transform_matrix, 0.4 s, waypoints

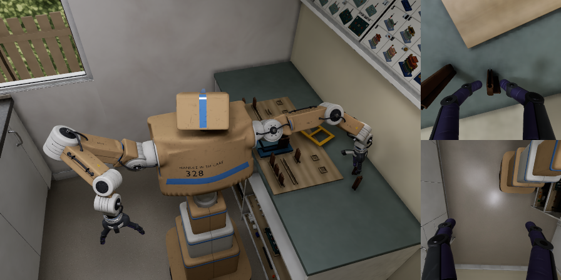R 255 -381 269, 0 0 -100, 0 100 0, 126, tips 0 -74 146, 0 74 147. L 60 814 53, 6 16 -99, -94 34 0, 32, tips 0 25 146, 0 -24 146. Base. Camera 888 -201 1390, -67 17 -72, 26 97 -1
right matrix: -1.000 0.000 -0.002 0.255 0.000 1.000 0.000 -0.381 0.002 0.000 -1.000 0.269; gripper: 0.126; thumb: 0.000 -0.074 0.146; index: 0.000 0.074 0.147
left matrix: -0.340 -0.939 0.057 0.060 -0.925 0.344 0.160 0.814 -0.170 0.001 -0.985 0.053; gripper: 0.032; thumb: 0.000 0.025 0.146; index: 0.000 -0.024 0.146
base: 0.000 0.000 0.000

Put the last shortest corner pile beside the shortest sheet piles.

right matrix: -1.000 0.000 -0.001 0.255 0.000 1.000 0.001 -0.380 0.001 0.001 -1.000 0.269
left matrix: -0.332 -0.942 0.051 0.060 -0.929 0.336 0.155 0.814 -0.163 0.005 -0.987 0.053; gripper: 0.021; thumb: 0.000 0.018 0.146; index: 0.000 -0.020 0.146
